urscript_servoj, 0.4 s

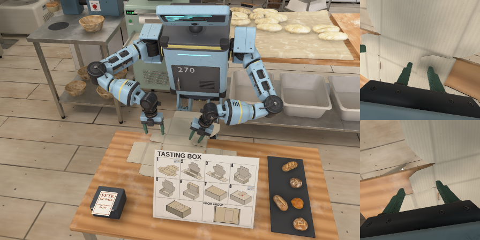R joints 100 49 -105 124 -109 72 -102, 365 -190 53, 0 5 -100, 0 100 5, 80. L joints 69 32 -76 115 60 -74 76, 368 30 30, 0 -38 -92, 0 92 -38, 40. Torso joints 461. Base. Camera 1544 196 1164, -75 -15 -64, -17 98 -4
servoj([1.7373, 0.8543, -1.8390, 2.1690, -1.8937, 1.2627, -1.7719]) # right
rq_move(69) # right
servoj([1.1981, 0.5555, -1.3203, 2.0058, 1.0521, -1.2887, 1.3331]) # left
rq_move(163) # left
set_torso([0.461])
set_base([0.000, 0.000, 0.0000])

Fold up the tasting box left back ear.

servoj([1.6638, 0.7904, -1.8586, 2.0923, -1.9639, 1.2193, -1.7555]) # right
servoj([1.1912, 0.5568, -1.3218, 2.0002, 1.0507, -1.2781, 1.3265]) # left
rq_move(162) # left
set_base([0.000, 0.000, 0.0004])
